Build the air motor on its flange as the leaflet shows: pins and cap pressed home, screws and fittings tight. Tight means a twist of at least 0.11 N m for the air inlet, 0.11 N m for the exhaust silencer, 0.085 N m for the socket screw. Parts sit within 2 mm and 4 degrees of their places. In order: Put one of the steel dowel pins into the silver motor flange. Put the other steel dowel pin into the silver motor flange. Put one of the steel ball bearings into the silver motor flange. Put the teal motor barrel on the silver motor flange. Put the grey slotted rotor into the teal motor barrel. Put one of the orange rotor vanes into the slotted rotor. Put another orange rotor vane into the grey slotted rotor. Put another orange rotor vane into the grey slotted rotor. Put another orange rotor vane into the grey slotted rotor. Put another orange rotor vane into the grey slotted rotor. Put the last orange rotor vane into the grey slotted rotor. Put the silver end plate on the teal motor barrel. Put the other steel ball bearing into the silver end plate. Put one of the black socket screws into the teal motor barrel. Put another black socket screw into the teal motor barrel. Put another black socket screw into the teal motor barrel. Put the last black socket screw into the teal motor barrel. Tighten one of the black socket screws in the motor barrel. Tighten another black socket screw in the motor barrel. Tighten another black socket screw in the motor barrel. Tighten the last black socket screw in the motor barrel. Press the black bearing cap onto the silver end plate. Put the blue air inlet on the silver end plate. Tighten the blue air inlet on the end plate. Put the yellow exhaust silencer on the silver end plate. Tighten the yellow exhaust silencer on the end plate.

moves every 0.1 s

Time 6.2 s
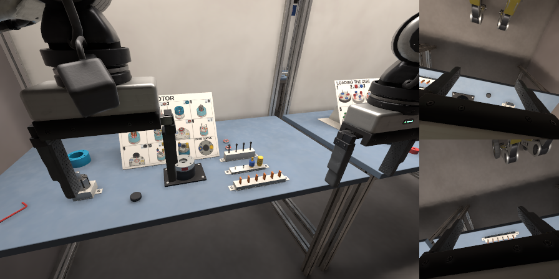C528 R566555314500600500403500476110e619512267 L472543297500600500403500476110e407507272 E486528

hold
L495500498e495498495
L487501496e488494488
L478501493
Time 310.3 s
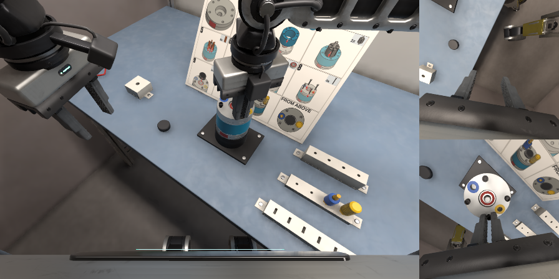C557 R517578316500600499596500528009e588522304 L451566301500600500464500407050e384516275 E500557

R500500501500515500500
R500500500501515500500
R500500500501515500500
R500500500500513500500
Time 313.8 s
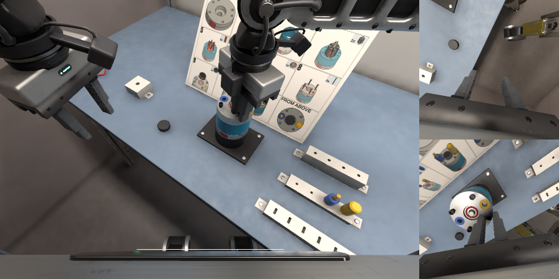C557 R517578316500600500559500419016e588521304 L451566301500600500464500407050e384516275 E500557

R501500500500469500500
R500500500500470500500
R500500501500470500500
R500500501500469500500
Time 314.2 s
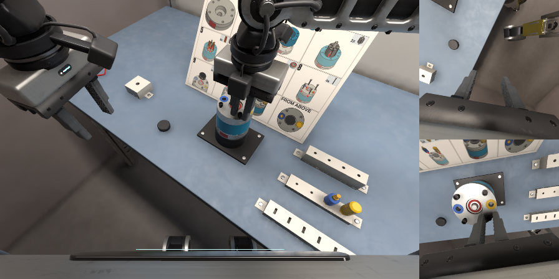C557 R517578317500600500589500454016e588522304 L451566301500600500464500407050e384516275 E500557

R500500500500469500500
R500500500500470500500
R500500500500470500500
R500500500500470500500
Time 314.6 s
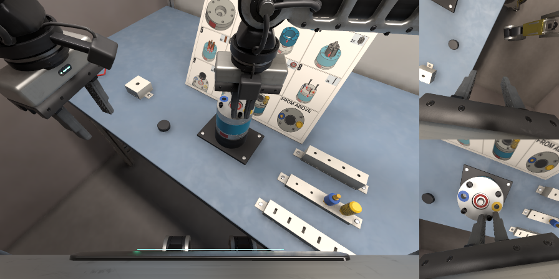C557 R517578317500600500600500499016e588523304 L451566301500600500464500407050e384516275 E500557

R500500499500470500500
R500500499500469500500
R500500500500469500500
R500500501500470500500
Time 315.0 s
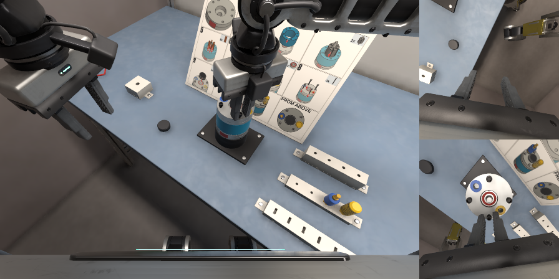C557 R517578316500600500590500544016e588524304 L451566301500600500464500407050e384516275 E500557

R500500500500470500500
R500500500500470500500
R500500500500469500500
R500500500500469500500
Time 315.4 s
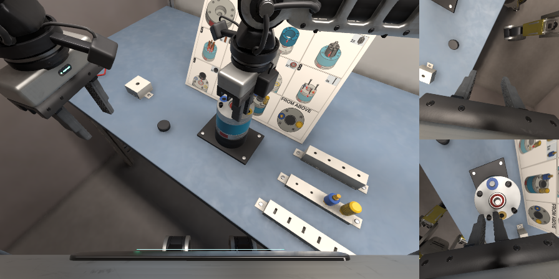C557 R517578317500600500560500580016e588524304 L451566301500600500464500407050e384516275 E500557

R500500500500470500500
R500500500500470500500
R500500500500470500500
R500500500500469500500
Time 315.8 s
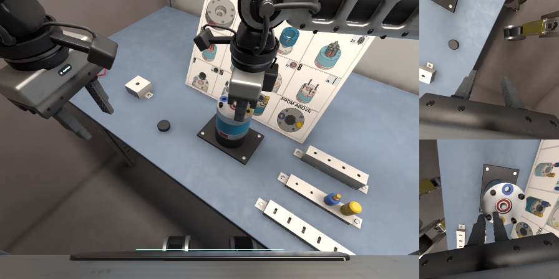C557 R517578317500600500519500598016e588525304 L451566301500600500464500407050e384516275 E500557

R500500500499469500500
R501500500499470500500
R500500500500470500500
R500500500500474500500
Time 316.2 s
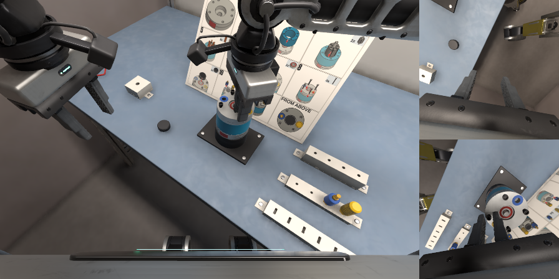C557 R517578317500600500473500596016e588525304 L451566301500600500464500407050e384516275 E500557

R500500499500486500500
hold
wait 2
R500500501
hold
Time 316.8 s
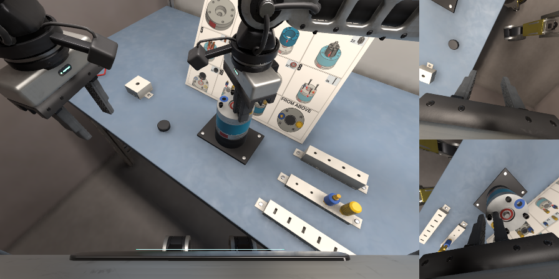C557 R517578316500600500466500594016e588526304 L451566301500600500464500407050e384516275 E500557

hold
R500500500500500500496
hold
R500500500500500500497
